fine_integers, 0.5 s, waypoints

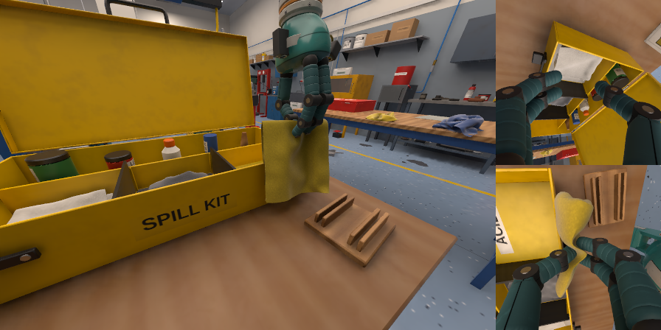R 389 -263 1015, -18 0 -98, -98 1 18, 0, tips 0 -10 145, 12 6 145, -12 5 148. L 433 216 1054, 35 -27 -90, 89 38 24, 40, tips 0 29 146, 12 -28 147, -12 -28 147. Base. Head -30 25. Camera 188 -46 1075, 78 -45 -42, -50 -87 0
38895,-26337,101524,21235,-21385,-1918,0,0,-958,14490,1152,591,14524,-1151,526,14753,43306,21621,105381,15286,22015,-273,4031,0,2932,14562,1152,-2790,14659,-1152,-2827,14663,0,0,0,-5232,4379

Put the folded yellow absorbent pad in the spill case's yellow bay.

49484,-26519,93657,21190,-21378,-1926,0,0,-36,14096,1151,191,14343,-1152,-514,14317,43302,21619,105373,15288,22012,-281,4081,0,2908,14546,1152,-2800,14653,-1152,-2857,14659,-4,-17,1,-5226,4380
